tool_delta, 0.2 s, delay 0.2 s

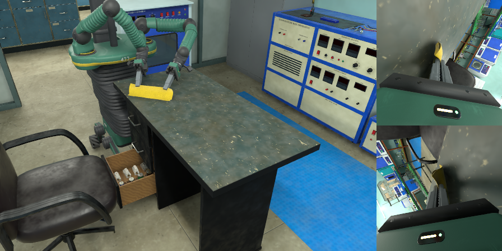R -290 719 1528, -4 52 -85, 13 85 51, 3. L -127 718 1486, -37 52 -77, -14 -85 -51, 2. Base. Camera 1370, 0 55 84, 100 0 0

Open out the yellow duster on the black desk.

R495539469492500501502 L494461468508500498498 B500500500
